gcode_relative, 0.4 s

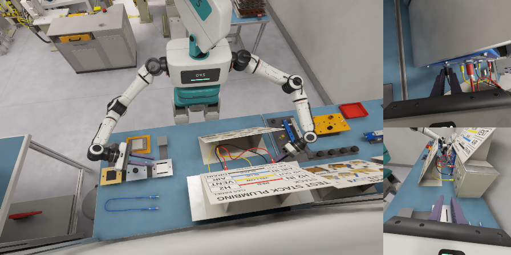R 523 -289 199, 9 85 -53, 99 -10 0, 23. L 567 364 60, 35 -71 -61, 4 -64 77, 14. Base. Camera 795 -100 1060, -46 3 -89, 9 100 -1

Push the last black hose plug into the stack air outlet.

T2 G91 G1 X-5.0 Y-0.7 Z0.0 A0.0 B0.4 C0.0 S0.0
